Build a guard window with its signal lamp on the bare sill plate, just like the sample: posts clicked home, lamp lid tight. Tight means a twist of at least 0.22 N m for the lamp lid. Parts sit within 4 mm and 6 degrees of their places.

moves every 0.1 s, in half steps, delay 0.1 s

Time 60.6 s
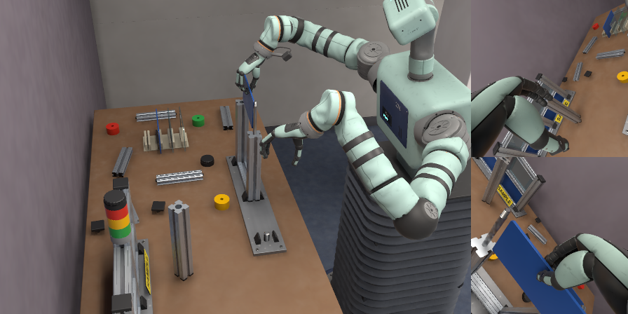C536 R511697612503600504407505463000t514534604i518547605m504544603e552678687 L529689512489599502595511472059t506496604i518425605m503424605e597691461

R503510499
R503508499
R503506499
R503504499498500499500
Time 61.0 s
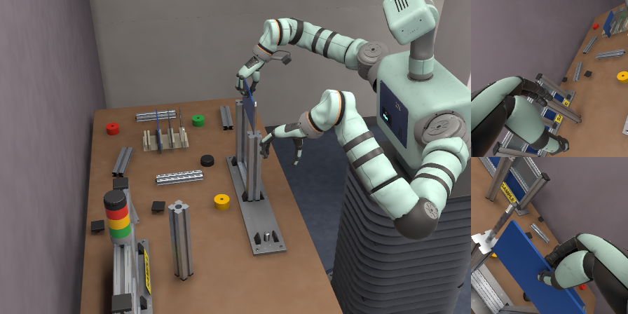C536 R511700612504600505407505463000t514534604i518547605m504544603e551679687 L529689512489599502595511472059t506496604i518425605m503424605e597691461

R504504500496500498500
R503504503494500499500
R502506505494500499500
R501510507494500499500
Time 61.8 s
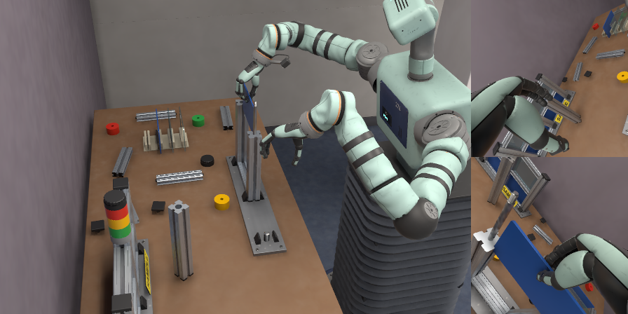C536 R511705613505600498407504463000t514534604i518547605m504544603e554684690 L529689512489599502595511472059t506496604i518425605m503424605e597691461

hold
hold
R504508502
R502530501
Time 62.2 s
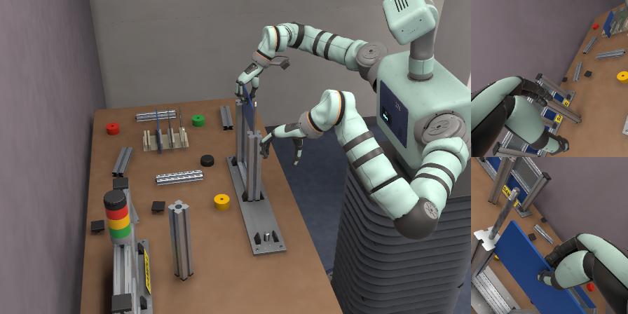C536 R511706613505600498407504463000t514534604i518547605m504544603e554684691 L529689512489599502595511472059t506496604i518425605m503424605e597691461

R501548503
R502558501
R502564501
R502564501
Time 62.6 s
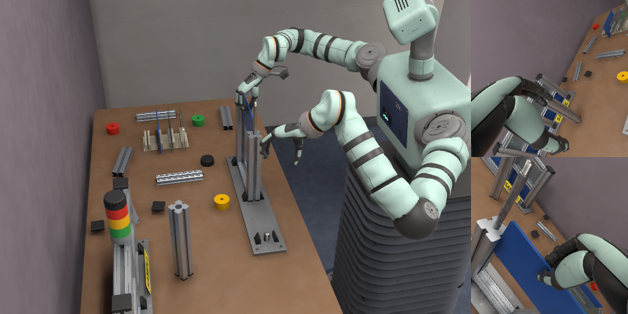C536 R511718613506600498407504463000t514534604i518547605m504544603e555692692 L529689512489599502595511472059t506496604i518425605m503424605e597691461

R502564501
R504564502499500502500
R504564502
R503564499
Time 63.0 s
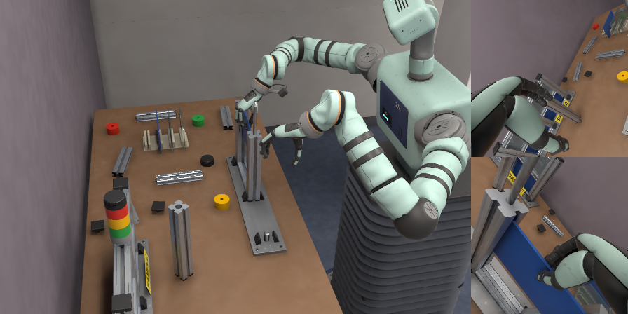C536 R511733613505600498407504463000t514534604i518547605m504544603e557701693 L529689512489599502595511472059t506496604i518425605m503424605e597691461

R502564501
R502562501
R502562501
R502558501
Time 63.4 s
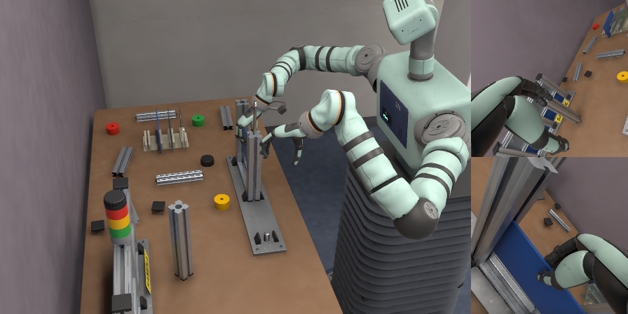C536 R511748613505600498407504463000t514534604i518547605m504544603e560709692 L529689512489599502595511472059t506496604i518425605m503424605e597691461

R502548501
R503536499
R503522499
R502506501
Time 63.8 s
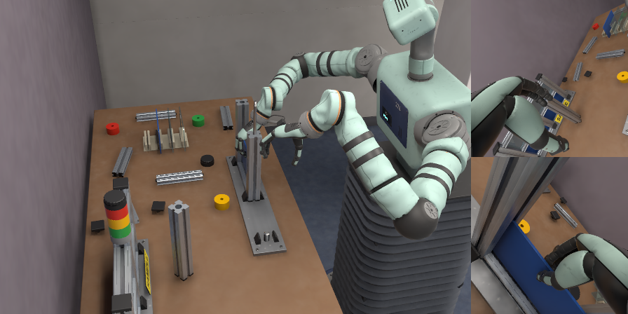C536 R511758613505600498407504463000t514534604i518547605m504544603e562715691 L529689512489599502595511472059t506496604i518425605m503424605e597691461

hold
R502498501
hold
Rt498495500i500504500m500504500
Rt499497499i499504500
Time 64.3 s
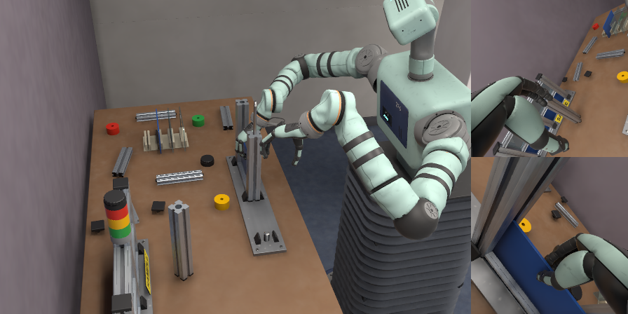C536 R511759613505600498407504463000t513533604i518547604m504544603e562715692 L529689512489599502595511472059t506496604i518425605m503424605e597691461

Rm501504500
Rt500497499i499504500m501504500
Rt498492500i500504500m500506501
Rt497492501i500505500m499507502
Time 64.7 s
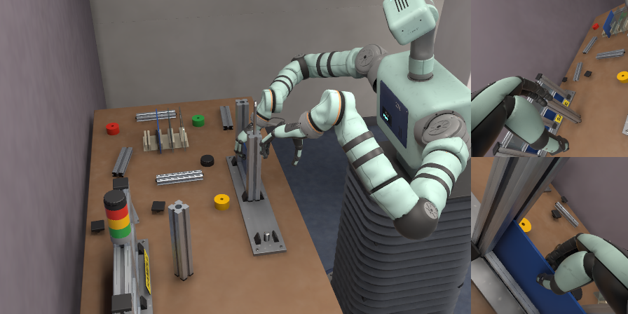C536 R511759613505600498407504463010t512529603i517552604m505550603e562715692 L529689512489599502595511472059t506496604i518425605m503424605e597691461

Ri500505501m499507502
Ri500503501
hold
hold
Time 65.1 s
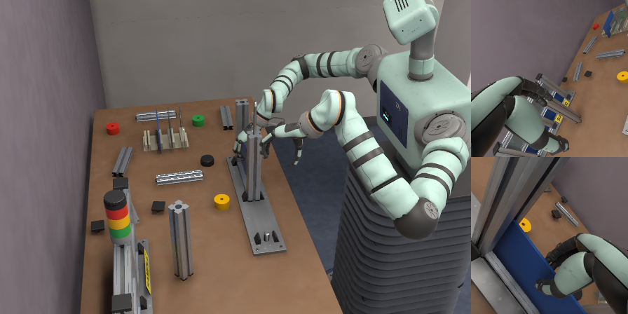C536 R511759613505600498407504463021t510523604i518557605m504556605e562715692 L529689512489599502595511472059t506496604i518425605m503424605e597691461

hold
R502478501t503494500i500505500m500505500
R502458501t503488500i500510500m500511500
R502446501t503484500i500515500m500515500
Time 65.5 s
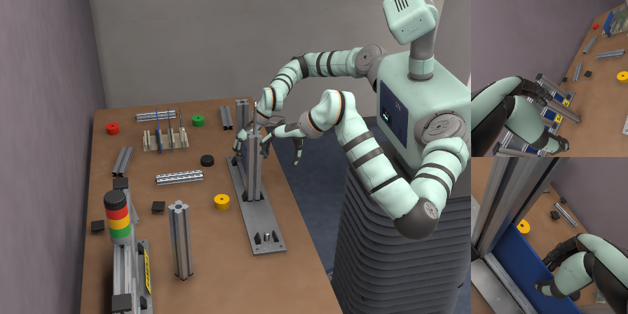C536 R510755613505600498407503463030t512519604i518561605m504561605e561712692 L529689512489599502595511472059t506496604i518425605m503424605e597691461

R495440502t501483500i500516500m500516500
R476438505
R453442508
R429450518
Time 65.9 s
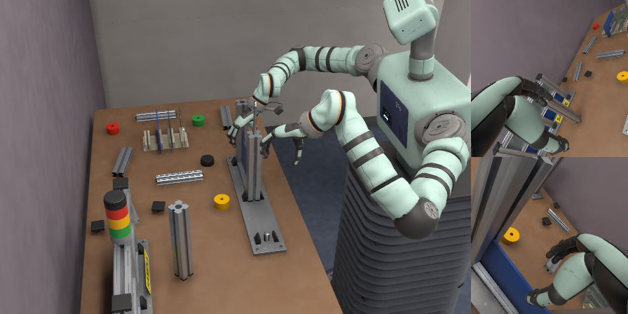C536 R505742614505600498407504463061t513503604i518576606m504576605e558705691 L529689512489599502595511472059t506496604i518425605m503424605e597691461

R411458532
R404472548
R405484564
R417492584501506503500
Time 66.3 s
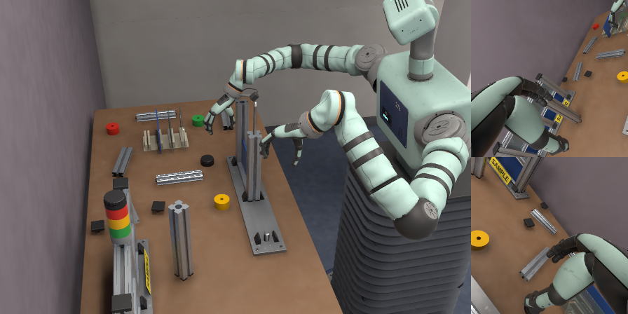C536 R484736624506600497407504462063t513501604i518577606m504577605e554702688 L529689512489599502595511472059t506496604i518425605m503424605e597691461

R432500599502510505500
R451510610502510505500
R469518619503510503500
R486526625503512503500
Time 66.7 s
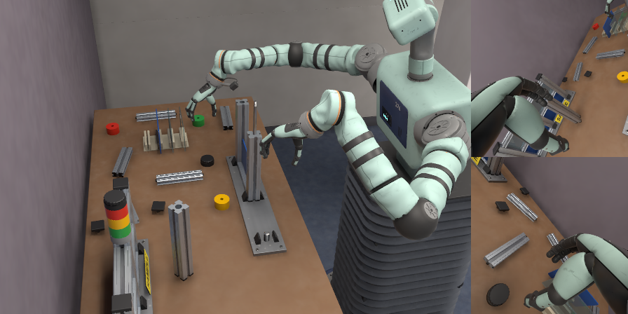C536 R471738647504600498405503469063t513501604i518577606m504577605e557702691 L529689512489599502595511472059t506496604i518425605m503424605e597691461

R502530624501512503500
R513532623501510503500
R523534620503510503500
R532536618504510502500
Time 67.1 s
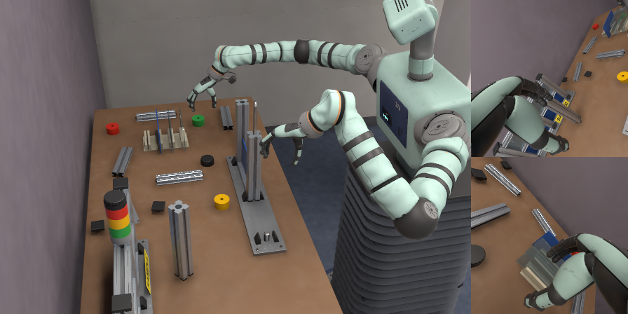C536 R473746675502600498403501477063t513501604i518577606m504577605e566702700 L529689512489599502595511472059t506496604i518425605m503424605e597691461

R538538616502510501500
R543540609502512501500
R547544605504512502500
R548546596502508501500
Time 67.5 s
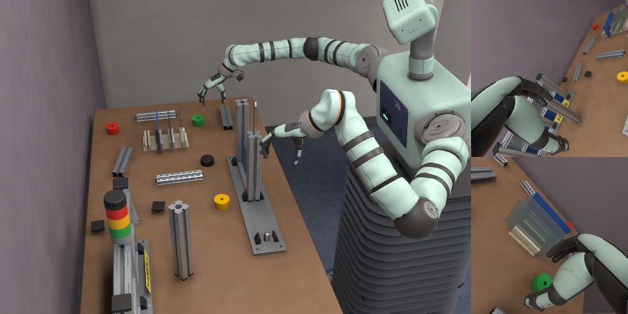C536 R481756700501600500401501485063t513501604i518577606m504577605e577703708 L529689513489599502595511472059t506496604i518425605m503424605e597691461

R549546584502506501500
R542542565502504501500
R531540546
R518538525
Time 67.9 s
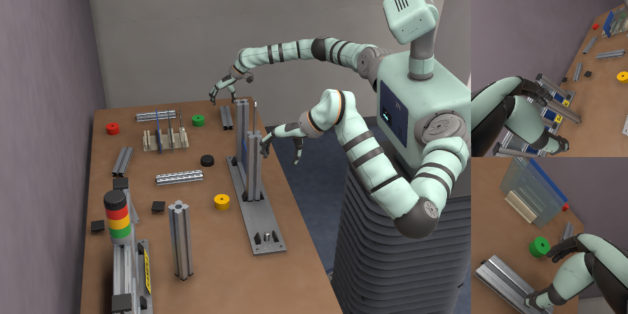C536 R490766716500600500401500488063t513501604i518577606m504577605e583706710 L529689513489599502595511472059t506496604i518425605m503424605e597691461

R507534509
R504518502
hold
hold
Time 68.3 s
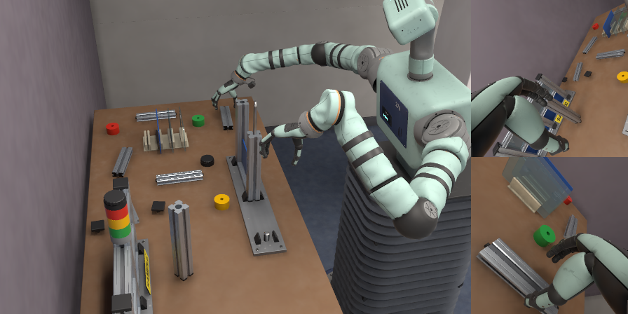C536 R490772717501600500401501488063t513501604i518577606m504577605e583710709 L528689513490599502595511472059t506496604i518425605m503424605e597691461

R503496499
hold
R503502497500504500500
R508514492500510500500
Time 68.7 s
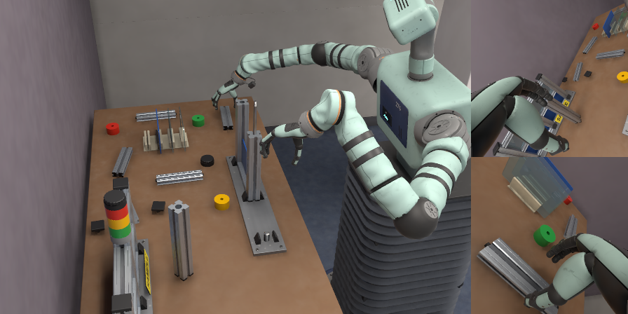C536 R490772717501600500401501489063t513501604i518577606m504577605e583710709 L529689513489599502595511472059t506496604i518425605m503424605e597691461

R508526492500510500500
R506534496
R505534498
R503530499
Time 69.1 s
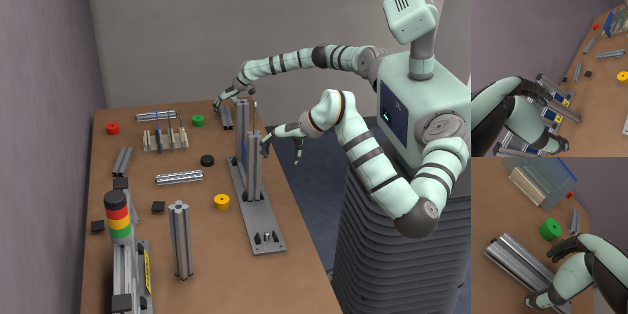C536 R491780716501600500400501493063t513501604i518577606m504577605e583713708 L529689513489599502595511472059t506496604i518425605m503424605e597691461

R503520499
hold
hold
R503496499
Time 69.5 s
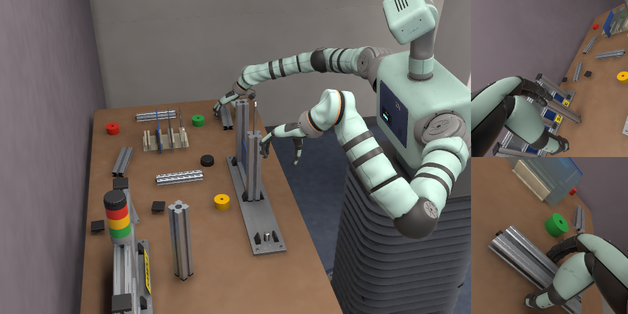C536 R491783716501600500400501493063t513501604i518577606m504577605e583715707 L529689513489599502595511472059t506496604i518425605m503424605e597691461

hold
Rt502514501i500488500m500487501
Rt503526500i501485501m499489502
Rt502525500i502486501m499488501
Rt502524498i501488500m499487500
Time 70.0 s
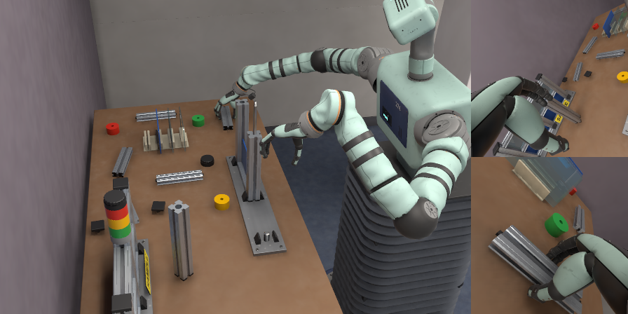C536 R491783716501600500400501493037t515518606i519566607m503567607e582715707 L529689513489599502595511472059t506496604i518425605m503424605e597691461

Rt502524496i501487499m500486499
Rt502530493i500486499m500486499
Rt501530492m500485497
Rt500531492
Rt498531492m500485497
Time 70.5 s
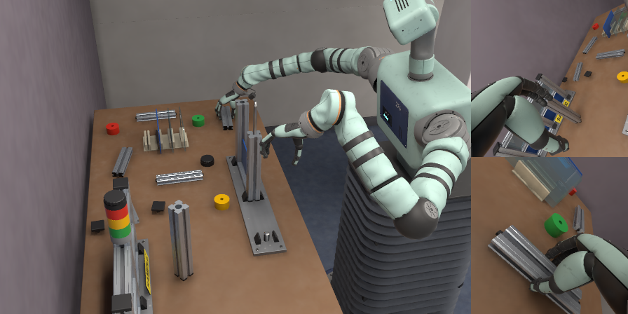C536 R491782716501600500400501493035t514519607i520566608m502566608e583715707 L529689512489599502595511472059t506496604i518425605m503424605e597691461

hold
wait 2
R503482499
R502464496
R495456487
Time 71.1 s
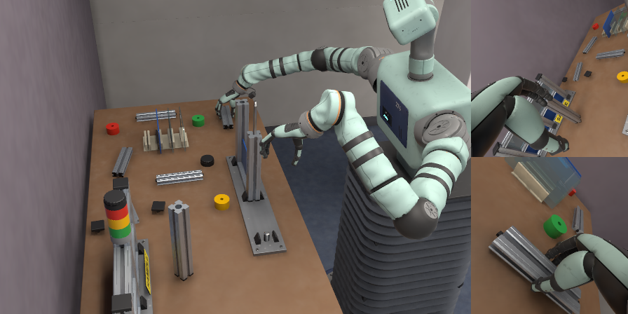C536 R491779716501600500400501494035t513520607i520566608m502567609e583713708 L528689513490599502595511472059t506496604i518425605m503424605e597691461

R489454474
R480446459501498503500
R472438443
R467426425502498501500
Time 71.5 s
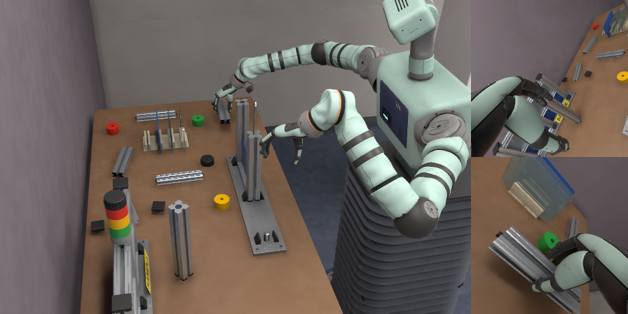C536 R487769707500600501400500493035t512520607i520566608m502567609e581707709 L529689513489599502595511472059t506496604i518425605m503424605e597691461

R465416409
R470414401
R478414399502498501500
R485416396
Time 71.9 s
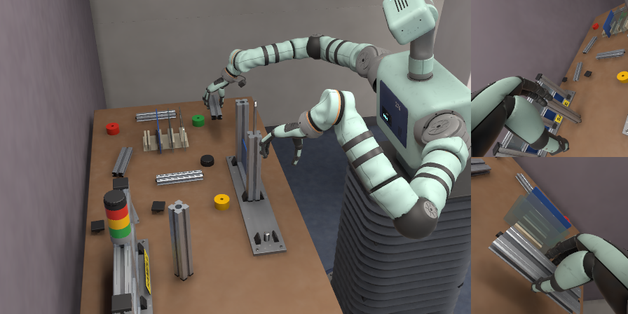C536 R480751686500600503400500492035t512520607i520566608m502567609e575701707 L528689513490599502595511472059t506496604i518425605m503424605e597691461

R493418393500498500500
R500420393500498500500
R506422394500498500500
R516426391502498501500
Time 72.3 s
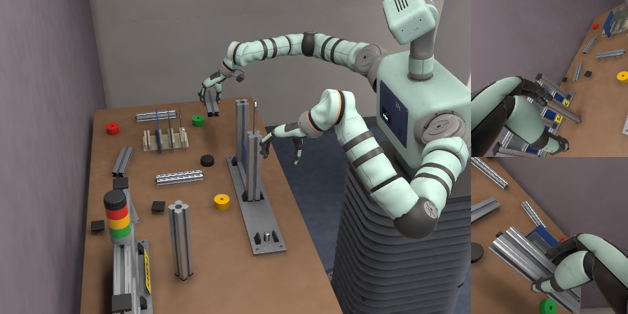C536 R479734663500600504400500491035t512520607i520566608m502567609e567697702 L529689512490599502595511472059t506496604i518425605m503424605e597691461

R525426389502498501500
R535430391
R545436393500496500500
R559444397
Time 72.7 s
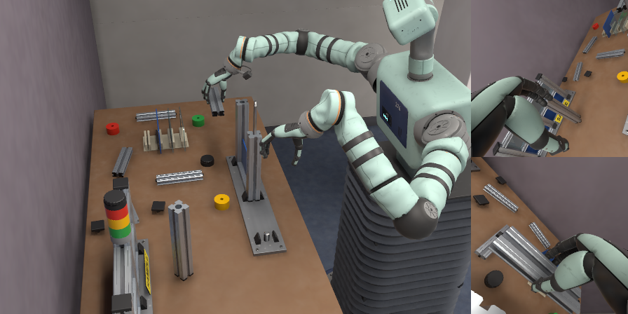C536 R487720639498600505401499489035t512520607i520566608m502567609e559692695 L529689512490599502595511472059t506496604i518425605m503424605e597691461

R570454402501498498500
R575464410501498498500
R576472419
R570482436501498498500
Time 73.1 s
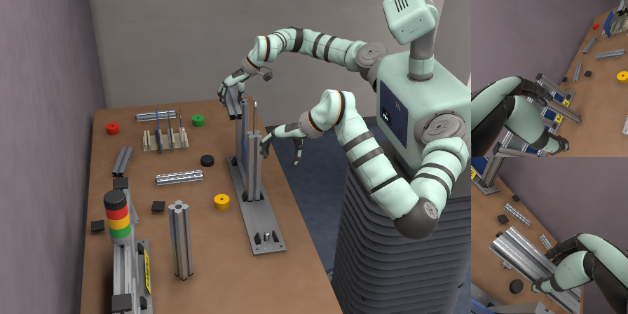C536 R503712619498600506401499488035t512520607i520566608m502567609e552686688 L529689512490599502595511472059t506496604i518425605m503424605e597691461

R561492454
R541504474
R523514488
hold
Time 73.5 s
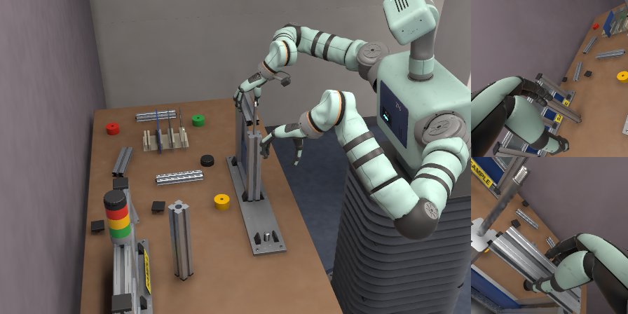C536 R511712612498600506401499488035t512520607i520566608m502567609e550683685 L529689512489599502595511472059t506496604i518425605m503424605e597691461

R504502500
hold
hold
R502496501
R500504504504500502500
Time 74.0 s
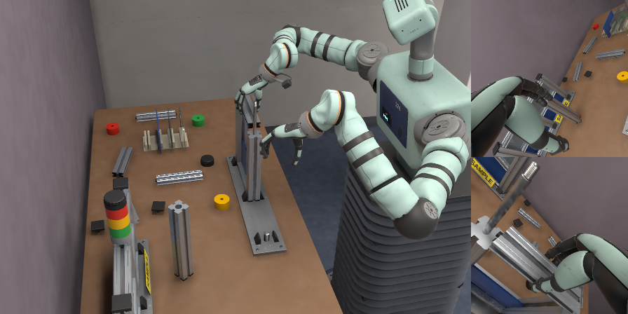C536 R512713612499600506401500487035t512520607i520566608m502567609e550684685 L529689512489599502595511472059t506496604i518425605m503424605e597691461

R499512506506502502500
R500512504504502502500
R502510501
R503506497
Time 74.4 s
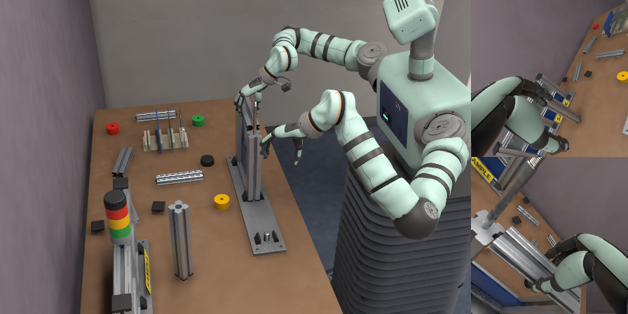C536 R511716613498600509401499488035t512520607i520566608m502567609e550685685 L529689512489599502595511472059t506496604i518425605m503424605e597691461

R504504495
R503504497498500499500
R503506499494500499500
R502508501494500499500
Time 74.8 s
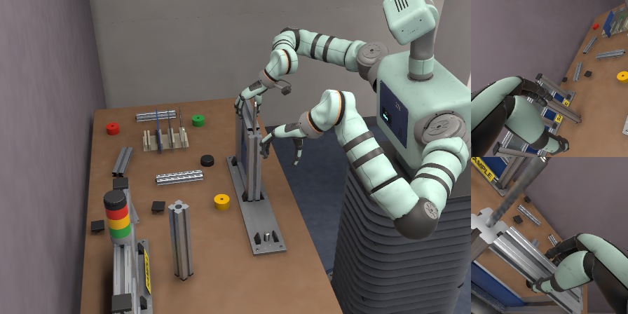C536 R512718612498600509401499488034t512520607i520566608m502567609e550686685 L529689512489599502595511472059t506496604i518425605m503424605e597691461

R501512503494500499500
R501514503494500499500
R503514503494500499500
R503508503
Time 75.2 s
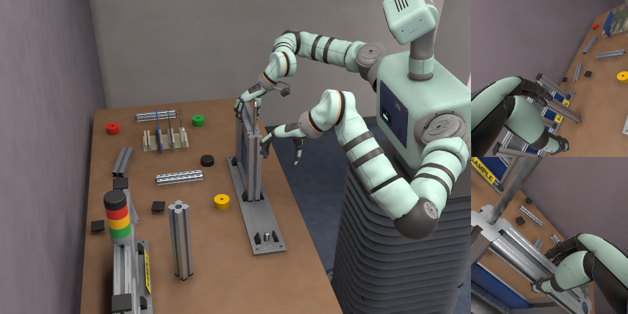C536 R512722612499600503401499488035t511520607i520566608m502567609e552690687 L529689512489599502595511472059t506496604i518425605m503424605e597691461

hold
hold
hold
R503508499
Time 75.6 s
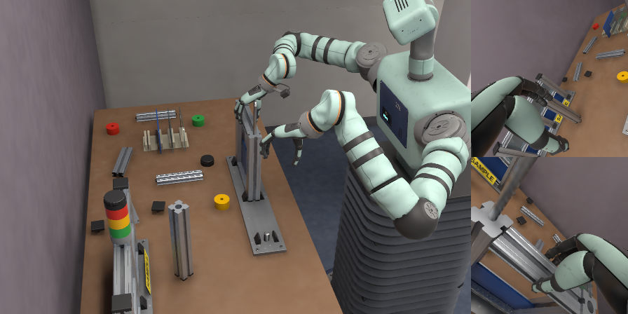C536 R512723613499600502401499488035t511520607i520566608m502567609e552690688 L529689512489599502595511472059t506496604i518425605m503424605e597691461

R502528501498500499500
R502546501
R502556501
R502560501
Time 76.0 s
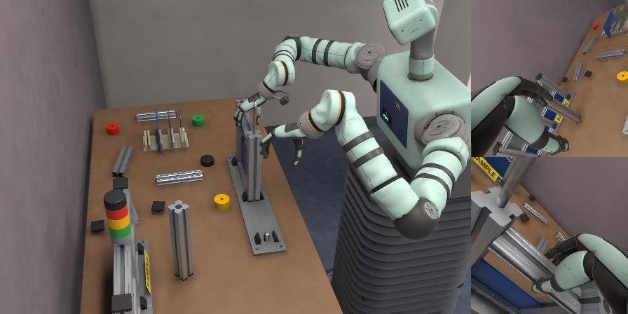C536 R512733613500600501401500489034t511520607i520566608m502567609e553697688 L529689512489599502595511472059t506496604i518425605m503424605e597691461

R502562501
R504560502
R504554500
R502546501497500501500
